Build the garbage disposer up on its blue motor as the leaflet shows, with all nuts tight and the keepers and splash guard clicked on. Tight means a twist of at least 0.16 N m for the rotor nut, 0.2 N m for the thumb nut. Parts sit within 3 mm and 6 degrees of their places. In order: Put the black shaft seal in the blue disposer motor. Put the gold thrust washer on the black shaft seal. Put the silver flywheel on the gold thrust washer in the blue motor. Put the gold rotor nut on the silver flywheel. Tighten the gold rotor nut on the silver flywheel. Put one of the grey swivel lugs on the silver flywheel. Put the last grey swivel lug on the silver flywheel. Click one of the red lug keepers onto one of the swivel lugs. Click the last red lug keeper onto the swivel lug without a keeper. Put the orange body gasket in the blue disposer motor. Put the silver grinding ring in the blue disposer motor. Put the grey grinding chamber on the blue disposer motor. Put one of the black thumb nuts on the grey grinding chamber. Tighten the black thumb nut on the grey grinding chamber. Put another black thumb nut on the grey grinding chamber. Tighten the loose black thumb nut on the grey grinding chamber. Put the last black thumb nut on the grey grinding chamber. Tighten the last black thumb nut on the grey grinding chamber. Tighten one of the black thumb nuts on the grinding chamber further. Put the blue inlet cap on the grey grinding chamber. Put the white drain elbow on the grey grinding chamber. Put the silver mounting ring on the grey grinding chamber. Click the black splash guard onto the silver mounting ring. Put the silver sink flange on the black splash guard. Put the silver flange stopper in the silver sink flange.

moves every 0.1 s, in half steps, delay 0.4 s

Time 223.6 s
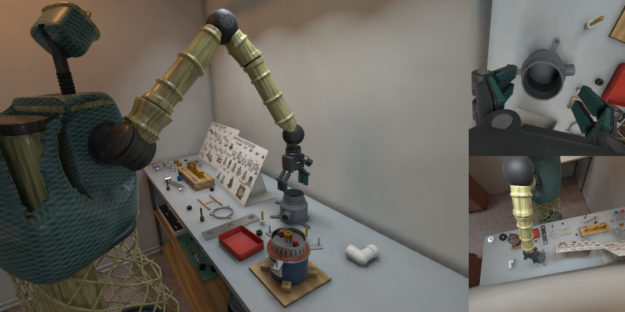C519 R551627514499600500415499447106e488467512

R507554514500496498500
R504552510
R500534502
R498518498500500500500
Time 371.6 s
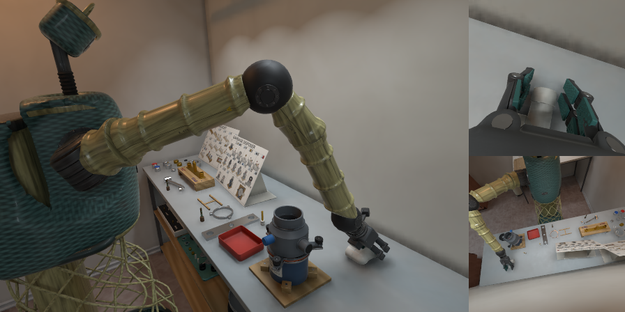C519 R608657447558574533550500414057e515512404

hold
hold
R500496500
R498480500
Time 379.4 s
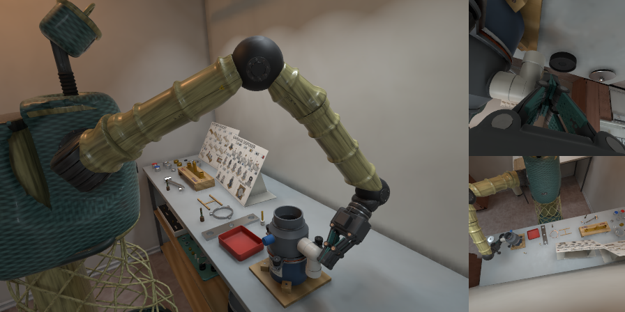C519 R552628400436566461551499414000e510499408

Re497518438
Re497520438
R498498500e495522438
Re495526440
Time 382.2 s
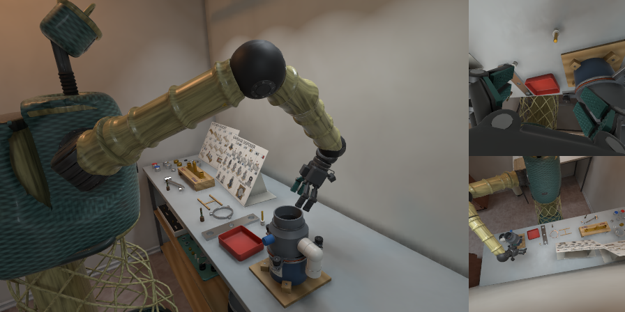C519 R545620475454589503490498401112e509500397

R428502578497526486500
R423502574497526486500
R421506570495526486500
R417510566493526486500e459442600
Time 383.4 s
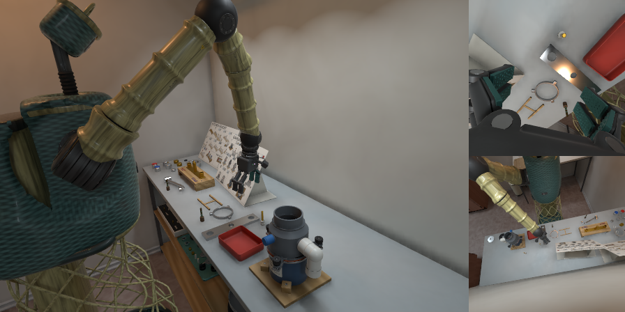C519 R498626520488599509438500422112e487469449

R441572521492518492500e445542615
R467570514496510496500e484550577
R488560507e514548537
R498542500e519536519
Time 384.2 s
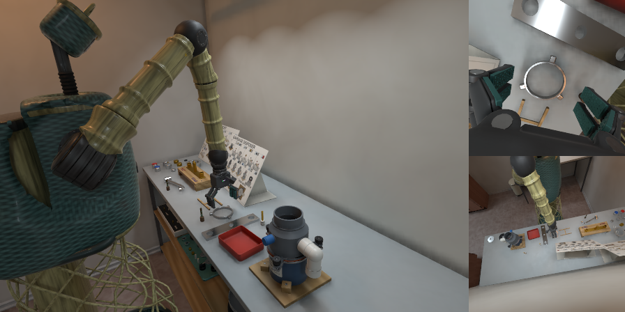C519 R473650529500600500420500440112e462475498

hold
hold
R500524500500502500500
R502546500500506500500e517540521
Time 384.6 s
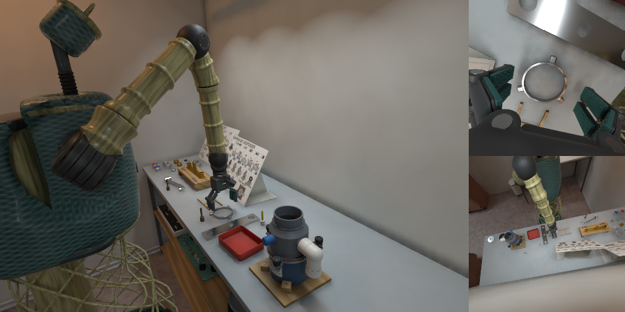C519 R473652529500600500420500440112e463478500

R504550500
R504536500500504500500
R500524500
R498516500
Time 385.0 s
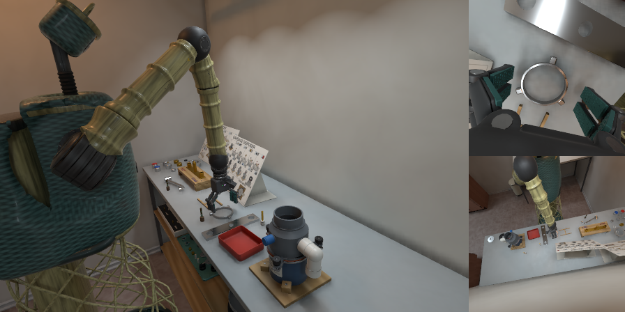C519 R473657529500600500419500442112e465483503

hold
hold
hold
R500500500500500500473
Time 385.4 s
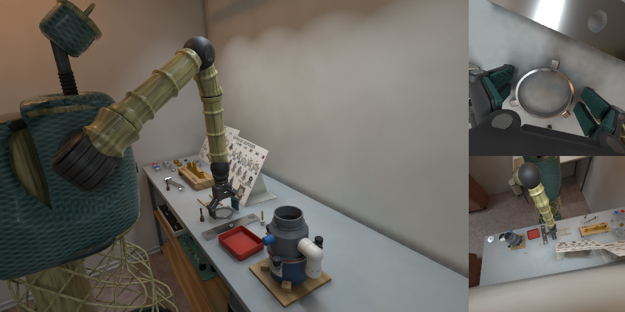C519 R473664529500600500418500443112e466488506

hold
hold
hold
hold
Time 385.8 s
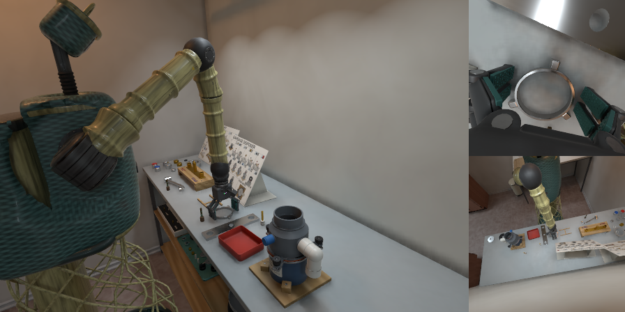C519 R473664529500600500418500443112e466488506

hold
R500488500
R500470500e499474480
R500454500e500462468
R500450500e500460464
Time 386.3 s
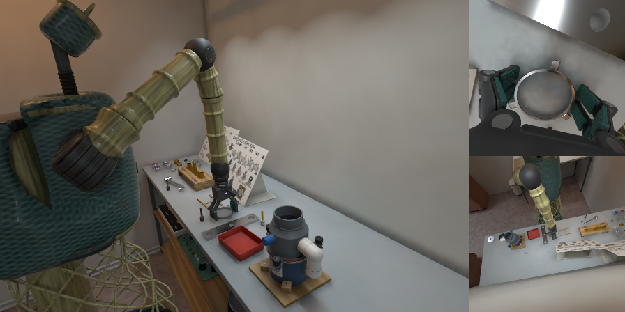C519 R473664529500600500418499443099e466488506

R498462500e501470472
R498482498
hold
hold
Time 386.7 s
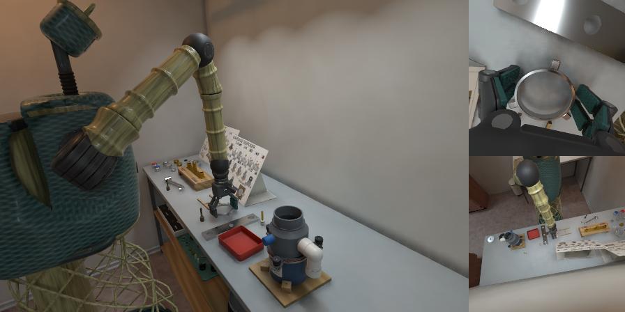C519 R473657529500600500418500443099e465481501

R500480502
R502458502
R506432494
R511418483500498500500e502438426
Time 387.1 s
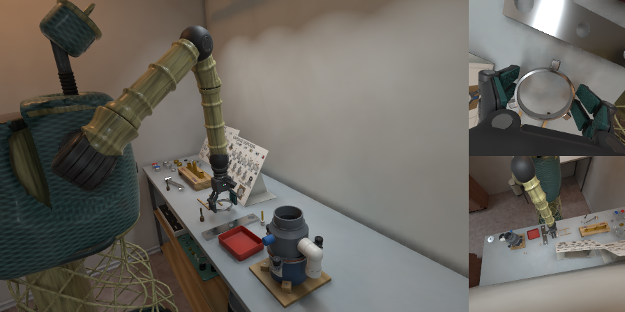C519 R473654529500600499418500443099e466480499

R520416465500494500500e514440405
R533426444500492500500e521446395
R545438426500490502500e529456391
R550448420500488502500e529464389
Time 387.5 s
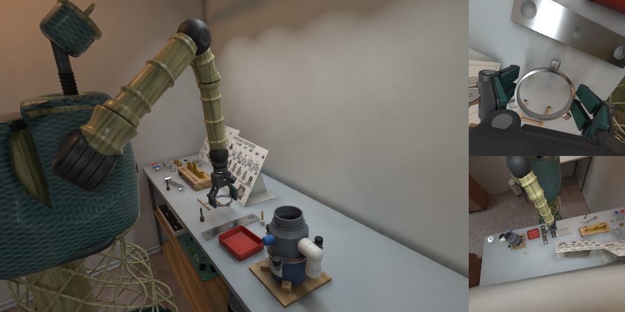C519 R474643528500600500418500443099e465469489

R548450418500490500500e525468387
R546448416498490500500e518470383
R546448414498490500500e512472379
R548450414498490500500e508480377
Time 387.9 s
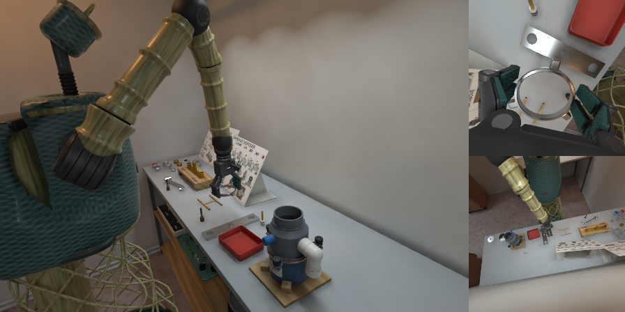C519 R482627515500600500422500437099e470459465

R550454416498488500500e504486378
R554456415498490500500e502492378
R554460413500490498500e500496380
R554462411500490498500e496500382
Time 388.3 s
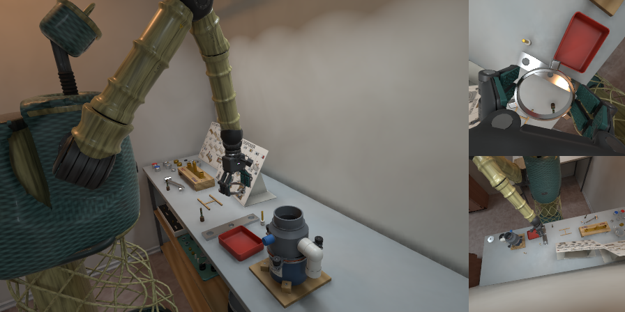C519 R493616497500600500427500431099e473453438

R554464411498490500500e493506388
R556466413498490500500e489512392
R558470409498488498500e485516395
R556476405498488498500e485520399
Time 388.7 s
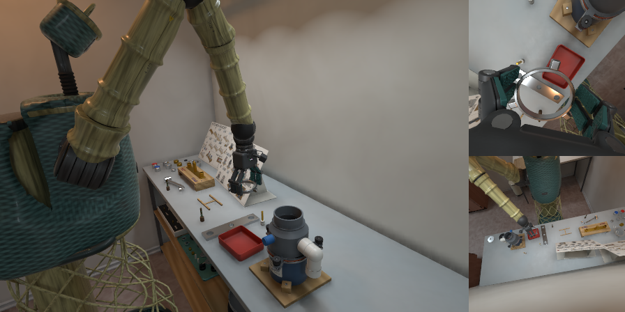C519 R504607478500600501434501425099e474452410

R556476405498490500500e483522405
R554476409498490500500e480522411
R554478409498490498500e480526417
R552484409498490498500e483526427
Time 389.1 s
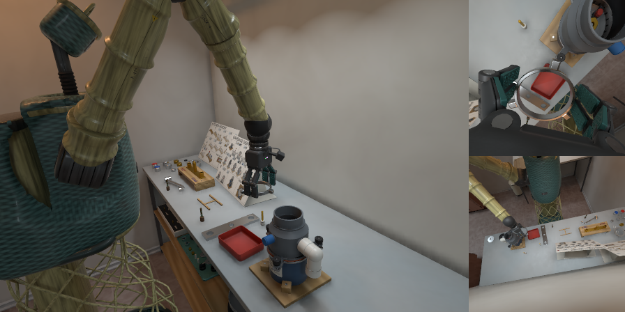C519 R516601458500600501440500420099e471456385

R545500426498492500500e494526448
R534518448498494500500e507524472
R519524475e512516491
R506522494
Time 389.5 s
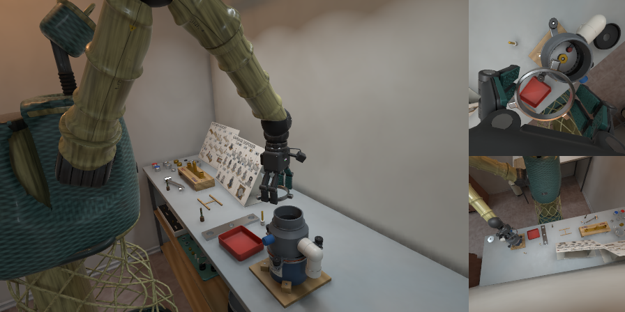C519 R528596438500600501447501415099e467462366

R500512500
R498502500
hold
hold
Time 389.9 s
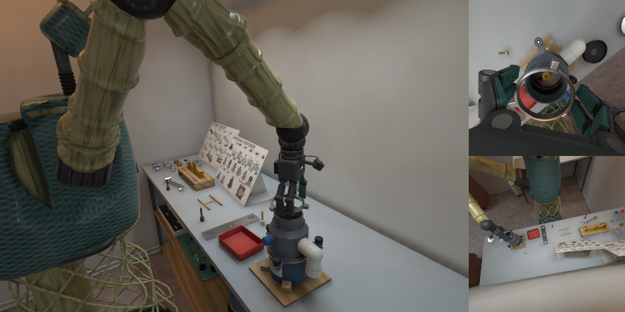C519 R534600428499600500450500413099e469466362

hold
hold
R500498502500498500500e499490514
Re496470542
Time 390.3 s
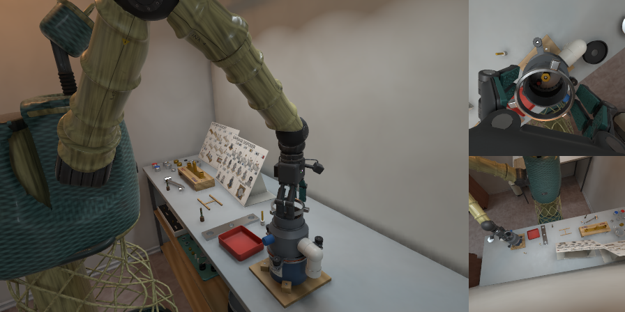C519 R533601428500600500450500413099e469466362

Re493458562
R498496502e493456568
Re493460568
Re493464568
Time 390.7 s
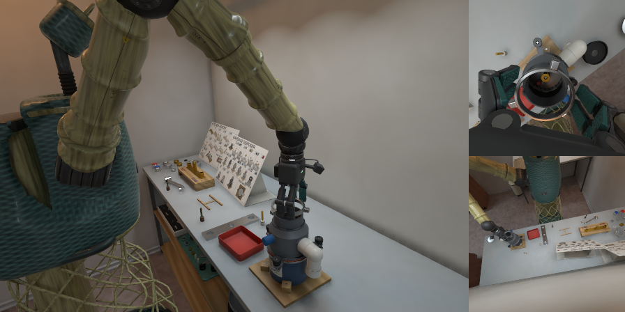C519 R534602428500600500451500413099e469463366

Re493470566
Re493474564
Re495476562
Re495480562
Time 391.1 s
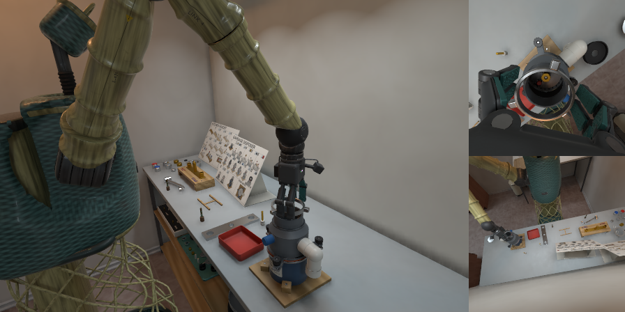C519 R533602428500600500451500413099e467455381

Re495482560
Re495484558
Re497486556
hold
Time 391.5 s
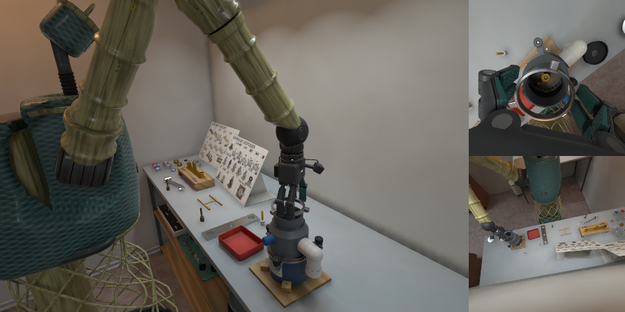C519 R533601428500600500451500413099e466449395

hold
hold
hold
hold
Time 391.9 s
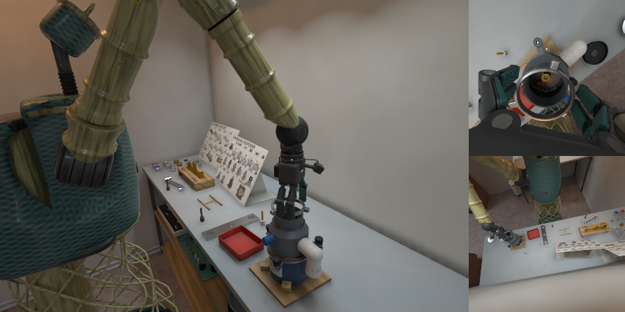C519 R534601428500600500451500413099e466447405

R500512502500502502500
R500528500500504504500
R502536500
R500532500
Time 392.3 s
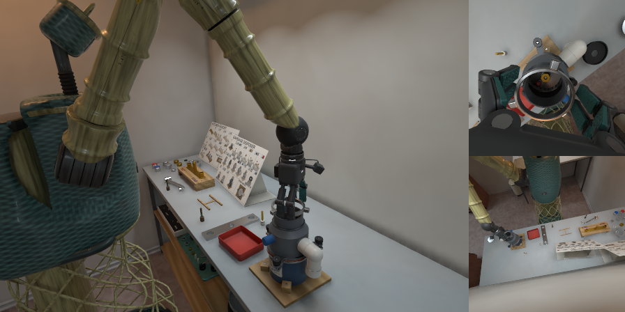C519 R534601428500600500451500413099e466447406

R498524502
R500516502
R500512502
R500508502
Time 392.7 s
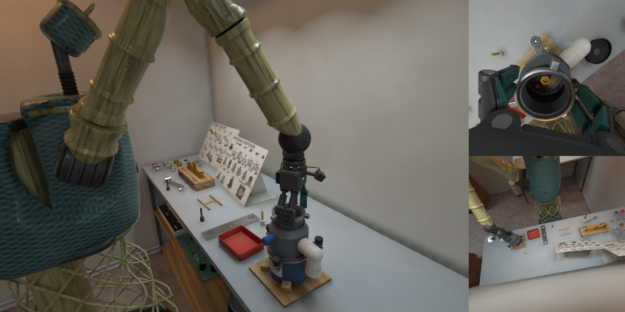C519 R534609428498600500449499414099e471451407

hold
hold
hold
R500498502500500500514
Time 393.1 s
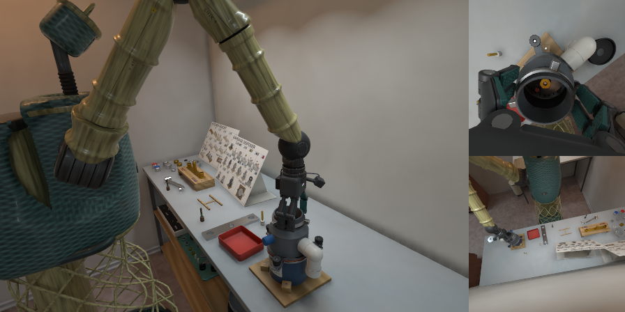C519 R534612428498600500449499414099e474453408

hold
hold
R498500500
hold
hold
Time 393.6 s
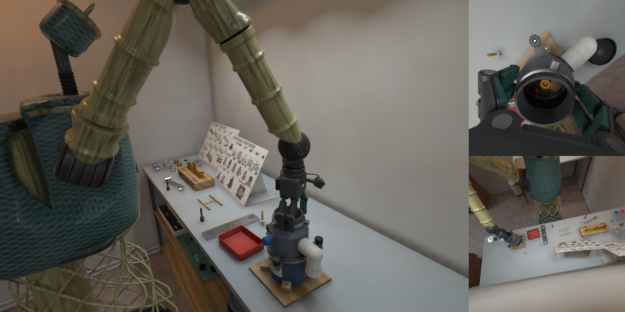C519 R534612428498600500450499414109e474453408

hold
R500482500
R500462494
R499446474500496500500
R500444452498494500500
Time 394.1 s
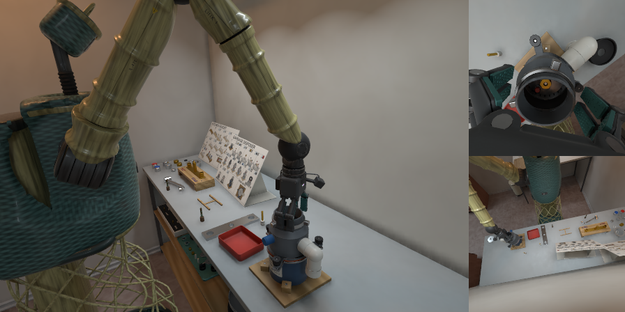C519 R534612428498600500450499414112e474453408

R500462426500490500500
R500490410500488500500
R499508400500486500500e488512422
R501514400498486500500e490518422
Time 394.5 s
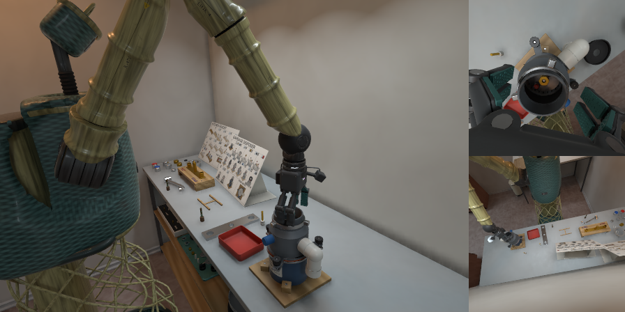C519 R534603424498600500451499413112e466448403

R501514398498486500500e489520426
R499514398498486498500e487520429
R499522402500486498500e493524432
R502538410500486500500e505532440
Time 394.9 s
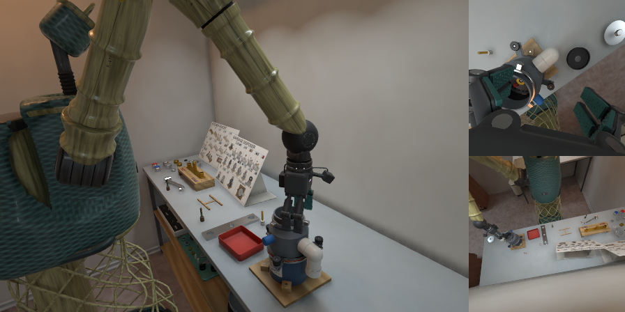C519 R534601407499600500459500409112e463448390

R501566436498486500500e528542457
R500588462498486498500e549550476
R499598486498486498500e560552491
R498600498498486498500e566556501
